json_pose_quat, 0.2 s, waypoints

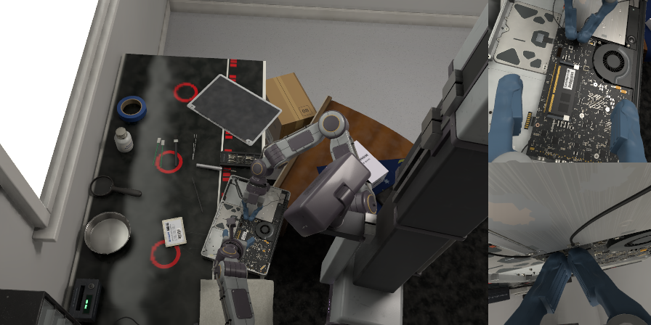R 364 -209 34, 8 70 -71, -99 11 0, 0. L 379 -95 109, -6 -71 -70, -100 9 0, 72. Base. Camera 301 486 1491, 7 -53 -85, -98 -20 4
{"right": {"position": [0.364, -0.209, 0.034], "rotation": [0.284, -0.616, 0.689, 0.256], "gripper": 0.000}, "left": {"position": [0.379, -0.095, 0.109], "rotation": [0.287, 0.622, -0.679, 0.263], "gripper": 0.072}, "base": [0.000, 0.000, 0.000]}

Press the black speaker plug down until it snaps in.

{"right": {"position": [0.363, -0.209, 0.034], "rotation": [0.281, -0.617, 0.690, 0.254]}, "left": {"position": [0.379, -0.094, 0.109]}}
